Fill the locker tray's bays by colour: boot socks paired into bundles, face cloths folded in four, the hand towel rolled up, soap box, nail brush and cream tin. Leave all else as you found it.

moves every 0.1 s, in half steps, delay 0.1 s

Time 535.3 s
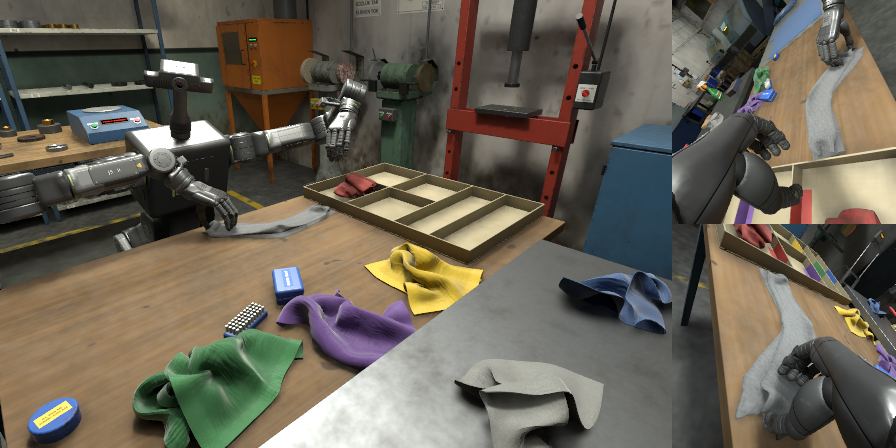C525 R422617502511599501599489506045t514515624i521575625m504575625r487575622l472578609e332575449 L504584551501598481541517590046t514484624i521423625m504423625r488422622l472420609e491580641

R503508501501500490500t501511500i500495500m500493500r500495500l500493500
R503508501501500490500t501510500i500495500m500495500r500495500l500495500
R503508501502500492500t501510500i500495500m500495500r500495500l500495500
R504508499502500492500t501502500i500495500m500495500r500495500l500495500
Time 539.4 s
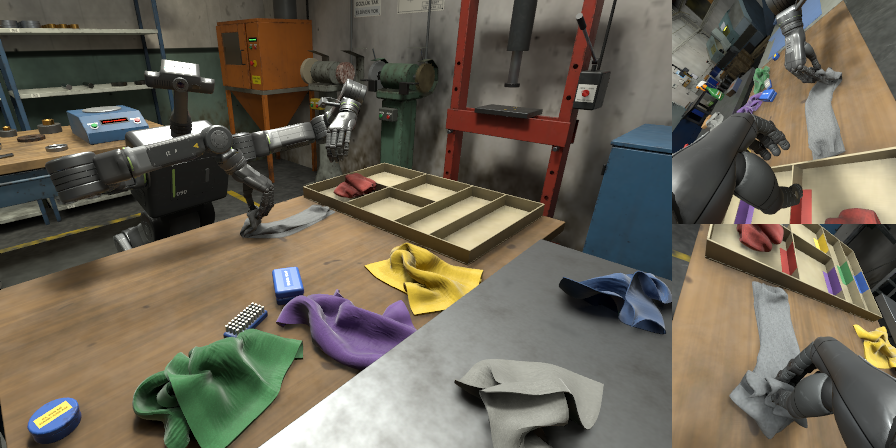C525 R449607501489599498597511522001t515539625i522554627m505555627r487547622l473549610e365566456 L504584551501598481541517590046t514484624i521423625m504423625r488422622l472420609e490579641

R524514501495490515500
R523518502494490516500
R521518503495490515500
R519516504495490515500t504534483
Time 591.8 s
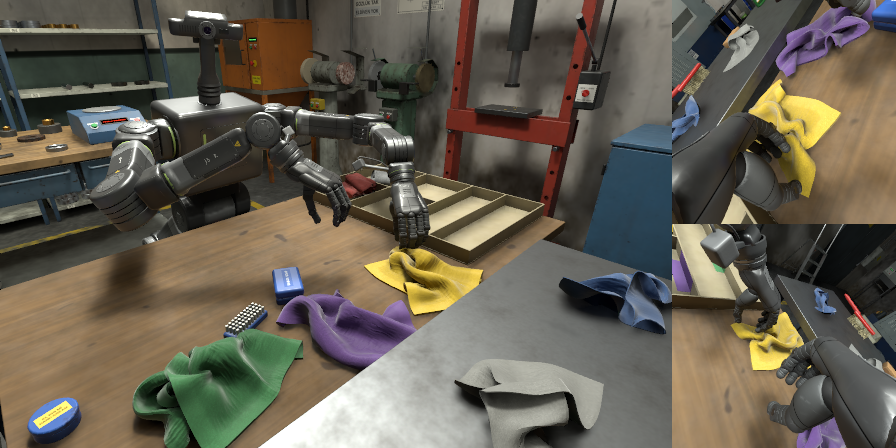C525 R499588448509600500598491485030t515524624i521570625m504569625r487570622l472573610e399572435 L542612464501600497486504599038t515479625i521427625m504426626r487427622l472425609e528565567

L501530502
L499516498e498504494
L497508499
L497508499t500498500i500502500m500503500r500502500l500502500
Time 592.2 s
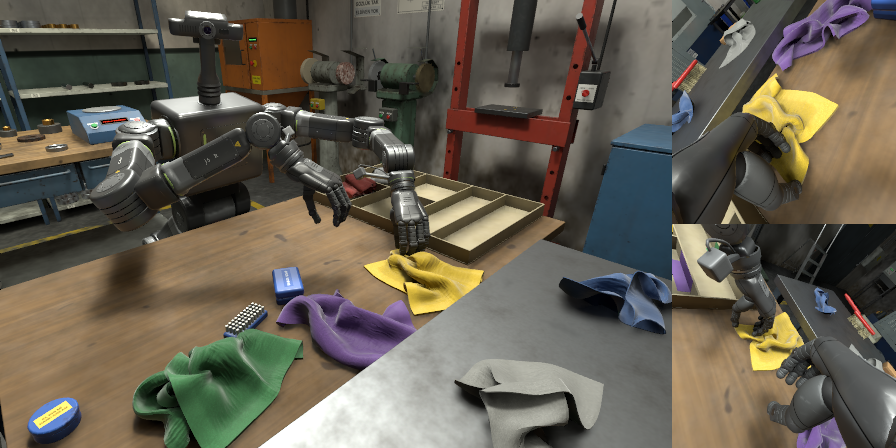C525 R499588448509600500598491485030t515524624i521570625m504569625r487570622l472573610e399572435 L543618464501600496486504599038t515479625i521427625m504427626r487427622l472425609e527567567

Lt500495499m500502499r500506500l500506500
L497508499500500500500t501488498i500504499m500503499
Lt502480495i500508498m500505498
L498508501500500500500t502474492i500513497m500507498r500502500l500502500
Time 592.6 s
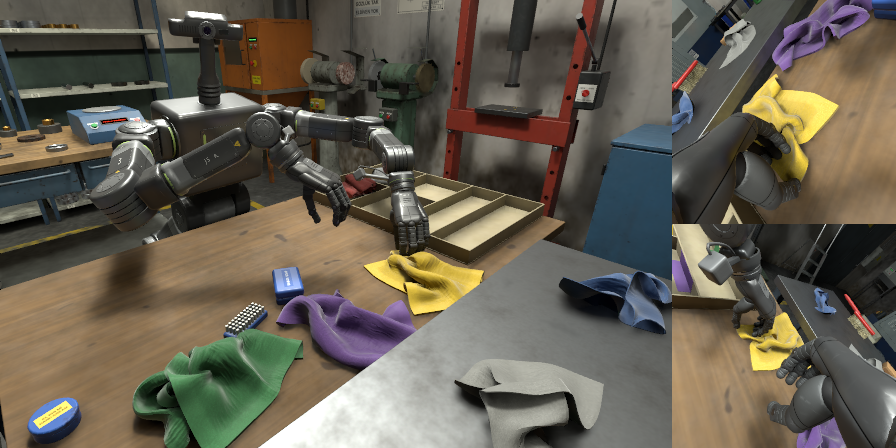C525 R499588449509600500598491485030t515524624i521570625m504569625r487570622l472573610e399572435 L543618463501600496486504599033t515477624i521429625m504429625r487430622l472428609e527567566

L498506501t502477491i500514497m500507498r500502500l500502500
L498506501500500500500t501484494i500512497m500506499r500503500l500503500
Li500511497m500505499r500504500l500504500
L498504501t501490496m500505499r500504500l500504500
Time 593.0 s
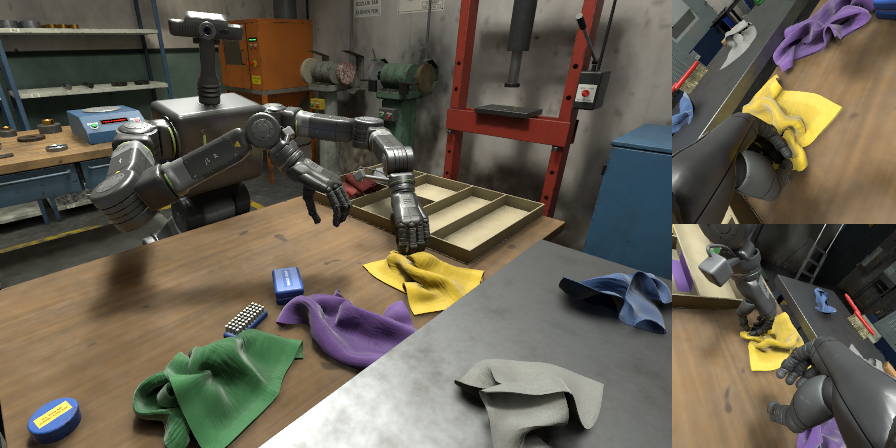C525 R499589448509600500598491485030t515524624i521570625m504569625r487570622l472573610e399572435 L543618463501600495486505599002t517454618i521437623m504436623r487434622l472432609e527568566

L497504499500500500500t501489496i499512497m500505500r500504500l501504500
L499504498t501488495i499513497r500503500l501503500
L499506498i499513496m500505499r500503500l500503500
L499506498500502500500t502486493i500515495m500506498r500503500l500503500
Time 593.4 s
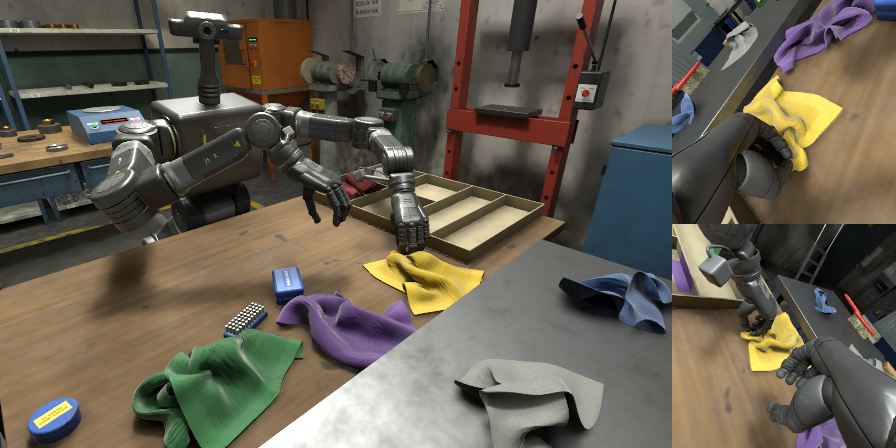C525 R499588449509600500598491485030t515524624i521570625m504569625r487570622l472573610e400572435 L543618462501600494486507599000t517453619i520438624m504439624r487439622l473437609e527568566

Lt502485493r500503500l500503500
L499508498498500501500
Li499515495m501505499
Lt502484493r500501500l500501500
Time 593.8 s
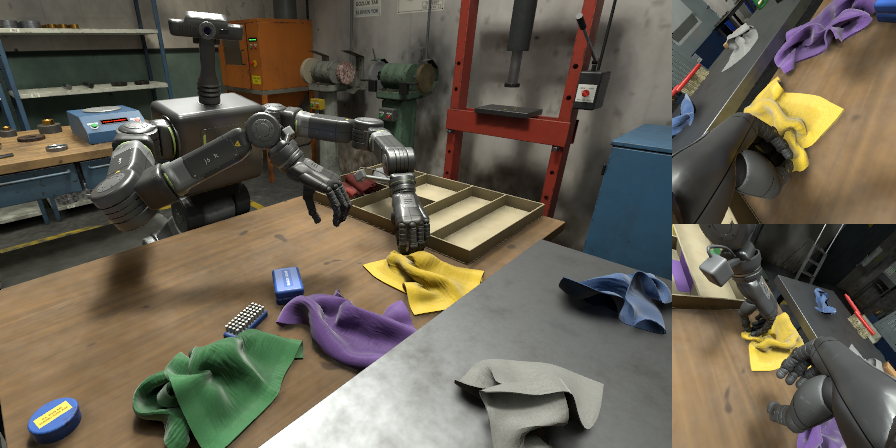C525 R499588449509600500598491485030t515524624i521570625m504569625r487570622l472573610e400572435 L543618462501600493487507599000t517454620i521439625m504441623r487442622l473440609e527569566

Lt502483492i499515495m501506498l500501500
Lr500502500l500502500
Lt502482491i499516494
Lm500506498
Ll500501500
Lr500501500
L499506503t502481491
L498496504
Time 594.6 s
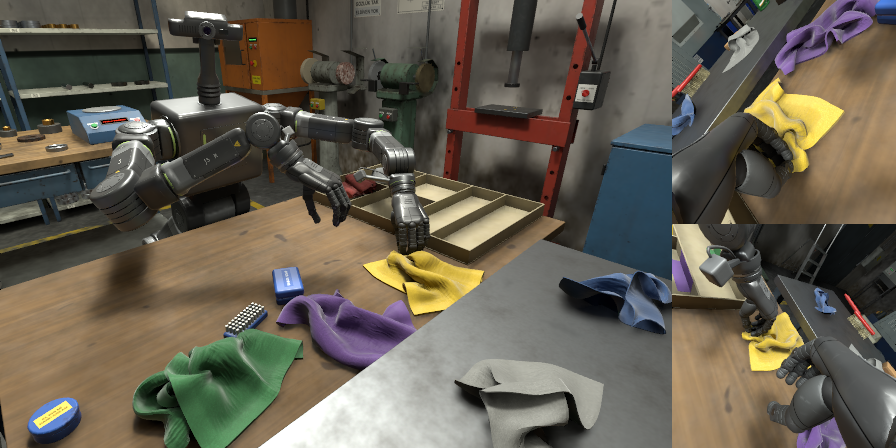C525 R499588448509600500598491485030t515524624i521570625m504569625r487570622l472573610e400572435 L543618461501600492487508599000t516454620i520440625m504443624r487445622l472443609e527569566

L499486506i500516494m500506497
L498476508t502481490i500517494m500507497r500501500l500501500
L500470512
L502470518t502480490
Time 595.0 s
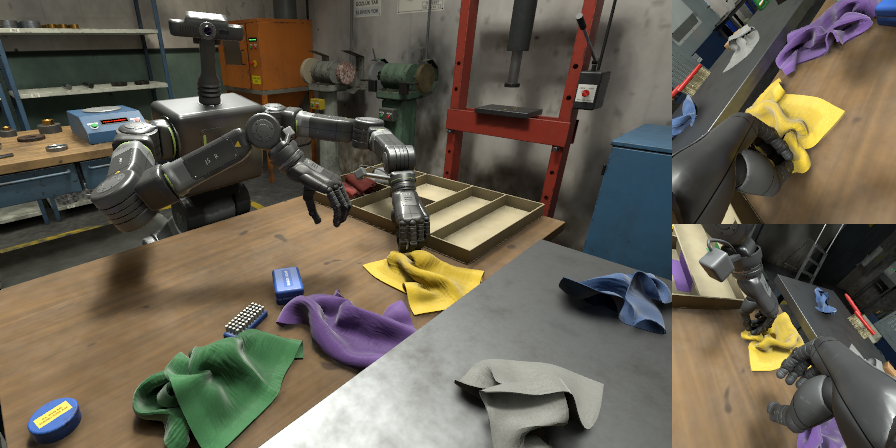C525 R499589448509600500598491485030t515524624i521570625m504569625r487570622l472573610e400572435 L543616462501600493487507599000t516454621i521440625m504443624r487446622l472443609e528568567

L504474524500502500500l500501500
L503476527500504500500r500501500
L502476529500504500500i499513495m501506498l500501500
L502476529l500501500
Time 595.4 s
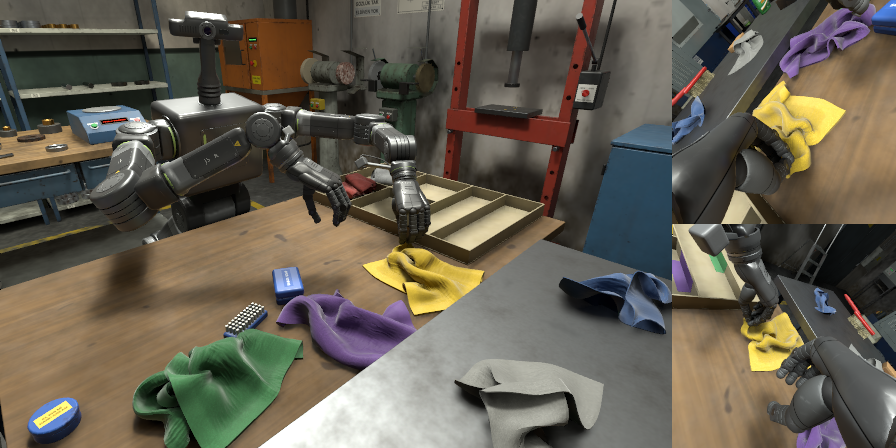C525 R499588448509600500598491485030t515524624i521570625m504569625r487570622l472573610e399572435 L544611466501600492488508599000t515449619i521445624m504444624r487446622l472445609e529566571

L501476528500504500500m501506498r500501500
L499484517t503484492l500501500
Lm500506497
L498498501503500501500i499515493
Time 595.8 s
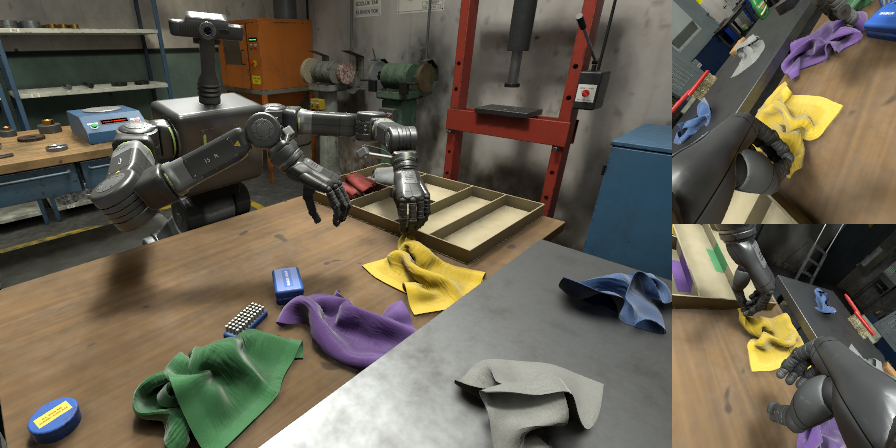C525 R499588449509600500598491485030t515524624i521570625m504569625r487570622l472573610e399572435 L545607471501600492490508599000t515450619i521444625m504445624r487447622l472446609e530564576

Lt503483491i499516493m500507497r500501500l500501500
L498498501
hold
hold
hold
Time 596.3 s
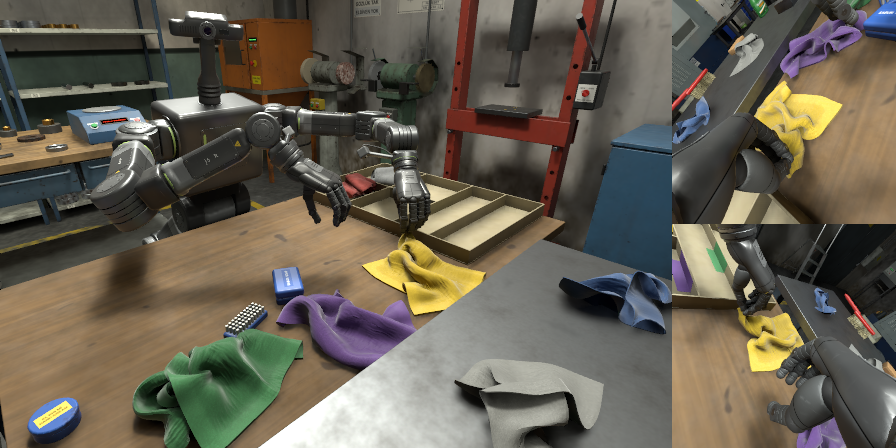C525 R499588449509600500598491485030t515524624i521570625m504569625r487570622l472573610e399572435 L545607471500600493490507599000t515450620i519444625m504445624r487449622l472447609e530564576

R517510501498502501500t500499500i500501500m500501500r500501500
R538520499499506503500t500498500m500502500l500501500
R549524502501506504500
R548520500499506503500t500498500i500502500m500502500r500502500l500502500
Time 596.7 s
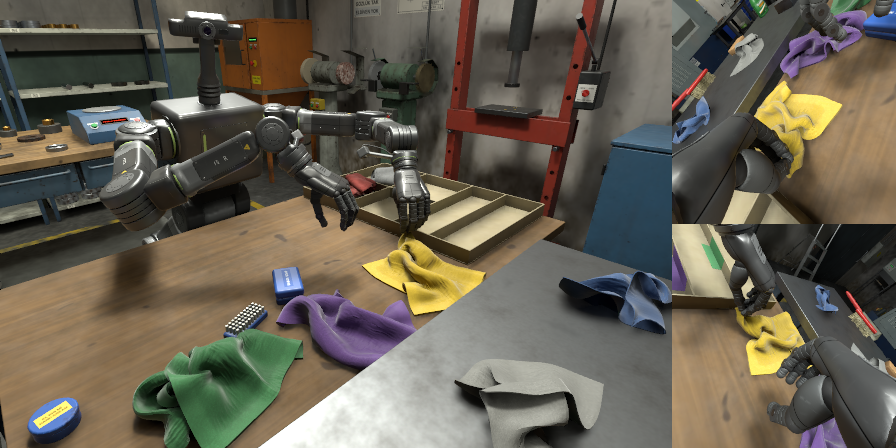C525 R503591448508600499598492483032t515523624i521570625m504570625r487571622l472573610e403572436 L545607471500600493490507599000t515450620i519444625m504445624r487449622l472447609e530564576

R547520498499506503500
R546522497501508502500t500498500i500502500m500502500r500502500l500502500
R546524497500508500500
R546524497498508501500t500498500i500502500m500502500r500502500l500502500
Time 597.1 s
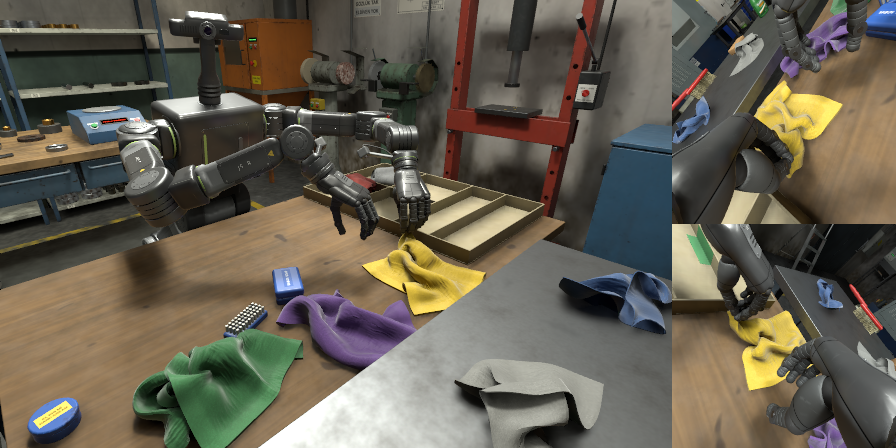C525 R515596448505600500597495478036t515521624i521572625m504573625r487573622l472575610e412573441 L545607472500600493490507599000t515450620i519444625m504445624r487449622l472447609e530564576

R542526499499506503500
R538528499499506503500
R528532499
R519534497
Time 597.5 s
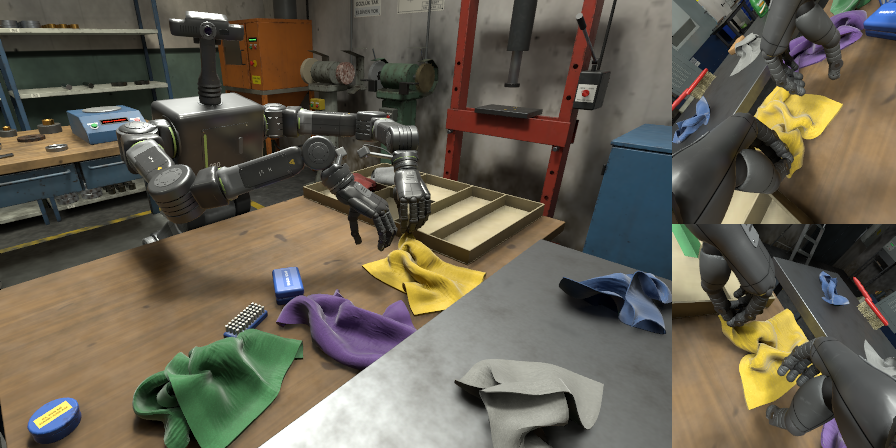C525 R524603447503600499596497474039t515520624i521574625m504574625r487575622l472576610e421573446 L545607472500600493490507599000t515450620i519444625m504445624r487449622l472447609e530564576

R514540496
R509540496
R504526499
hold
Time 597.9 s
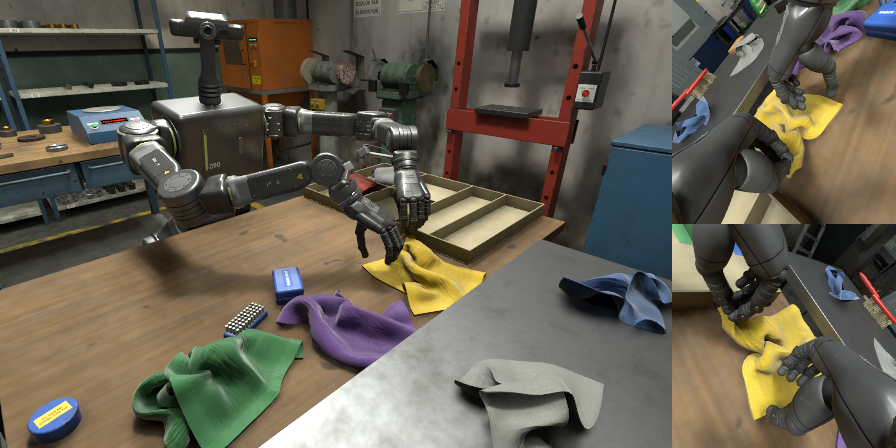C525 R527610447503600499596497474039t515520624i521574625m504574625r487575622l472576610e424577449 L545607472500600493490507599000t515450620i519444625m504445624r487449622l472447609e530564576

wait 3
R497498499
hold
hold
R498514501
R499530503e501510504
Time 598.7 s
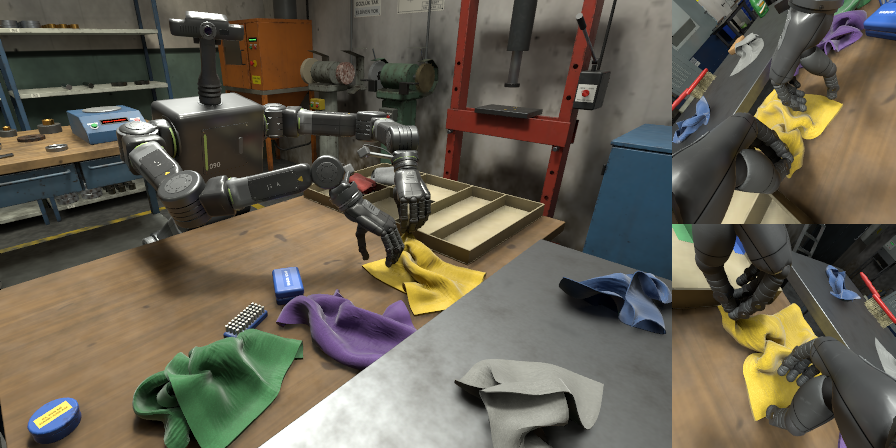C525 R527612447503600499596497474039t515520624i521574625m504574625r487575622l472576610e424577450 L545607472500600493490507599000t515450620i519444625m504445624r487449622l472447609e530564576

R501528504
R499512503
R498506501
R498504501t500503500i500497500m500497500r500497500l501498500
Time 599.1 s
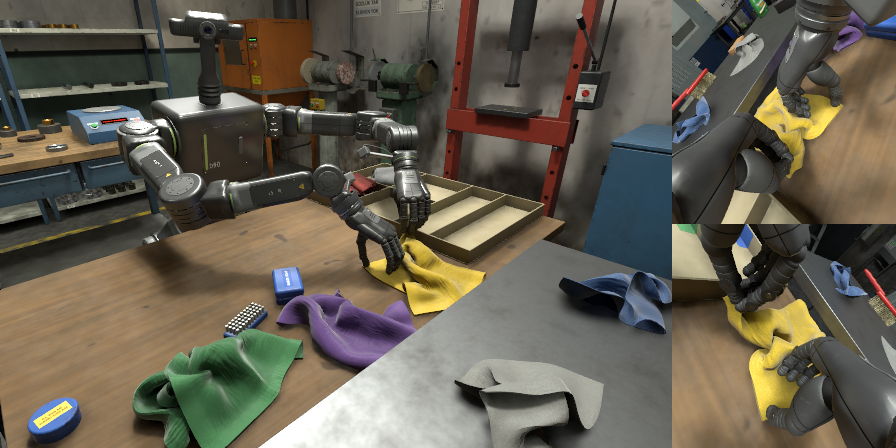C525 R527617447503600499596497474039t515520624i521574625m504574625r487575622l472576610e424579450 L545607472500600493490507599000t515450620i519444625m504445624r487449622l472447609e530564576

Rt501506499m500499499r500494500l501494500
R498502501t501514498i500494499m500497499
Rt502523494i499489497m500495498r500496500l500495500
R498502501501500497500t503528491i499486496m500492498r500497500
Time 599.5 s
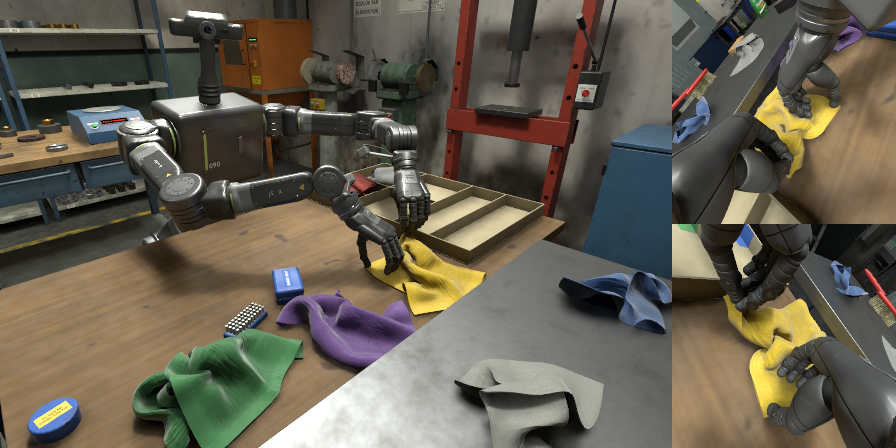C525 R528617447503600499596497474032t515524624i521571625m504572624r487570622l473572610e424579450 L545607472500600493490507599000t515450620i519444625m504445624r487449622l472447609e530564576

R498500501t503522492i499487497m500492499r500497500l500497500
R498498501t502513495i500490498m500494500r500496500l500496500
R500496500t501509497i500491498m500495500r500496500l500496500
Rt501510496i500489497m500494499r500495500l500495500
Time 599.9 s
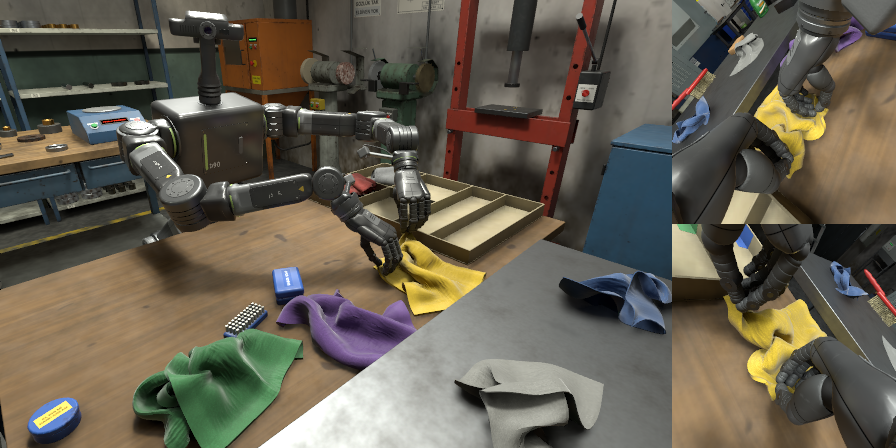C525 R528617447504600499596496474001t517547618i520561623m504564623r487566622l473568610e424580450 L545607472500600493490507599000t515450620i519444625m504445624r487449622l472447609e530564576

R500498500t501511496i500489497m500494499r500495500l500496500
Rt501512495i500489497m501493499r500496500l500496500
R500500500499500498500t501513494i499488496m501493498r500497500l500497500
R500500500t501514494i499488496m501492498r500497500l500496500
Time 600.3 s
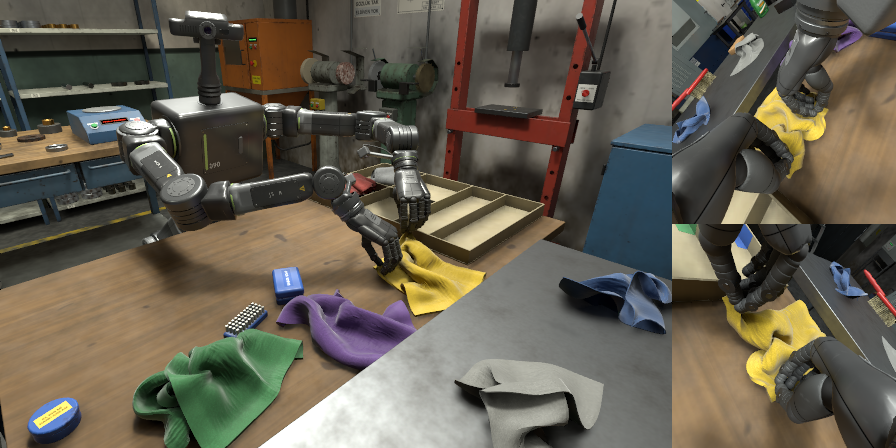C525 R528617447504600499596496474000t517547619i521558624m504562624r487560622l472562610e424579450 L545607472500600493490507599000t515450620i519444625m504445624r487449622l472447609e530564576

Rt501515493i499488496m500492497r500497500
R500500500502500499500
Rt501516492i499487495m500491496r500497500l500498500
R498502501
